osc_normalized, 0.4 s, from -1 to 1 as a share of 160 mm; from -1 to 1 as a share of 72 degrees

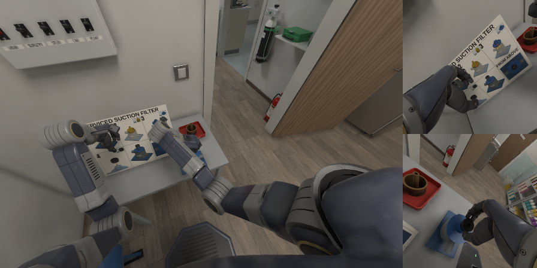R 494 -62 145, 0 0 -100, 14 -99 0, 31, tips 14 23 124, 24 70 125, 6 69 125, -10 43 56, -22 42 51. L 522 250 266, 0 0 -100, -100 0 0, 44, tips 15 -18 124, 23 -76 125, 6 -77 125, -10 -41 66, -21 -39 59. Base. Camera 108 -18 750, 61 -16 -78, -25 -97 0

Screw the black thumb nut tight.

[-0.001, 0.002, -0.003, 0.000, 0.000, 0.595, 0.13, 0.005, -0.026, 0.000, 0.000, 0.022, 0.001, -0.001, 0.042, 0.001, 0.001, -0.008, 0.020, -0.004, -0.001, 0.014, -0.002, -0.002, 0.001, 0.000, 0.000, 0.000, 0.09, 0.000, 0.000, 0.000, 0.000, 0.000, 0.000, 0.000, 0.000, 0.000, 0.000, 0.000, 0.000, 0.000, 0.000, 0.000, 0.000, 0.000, 0.000]
